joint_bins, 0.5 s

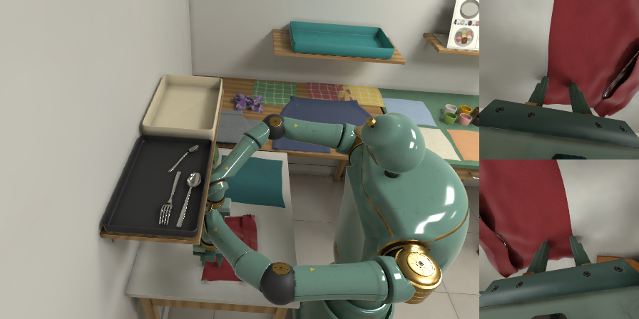R joints 107 12 -119 69 -96 78 -61, 592 -91 21, 0 0 -100, 100 0 0, 41. L joints 102 12 -110 69 123 -85 -10, 587 72 22, 0 0 -100, -100 0 0, 41. Torso joints 245. Base. Camera 519 647 1028, 0 -74 -68, -100 -5 5

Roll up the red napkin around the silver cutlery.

123 126 127 124 127 125 128 95 125 127 122 126 127 136 124 95 129 128 128 128
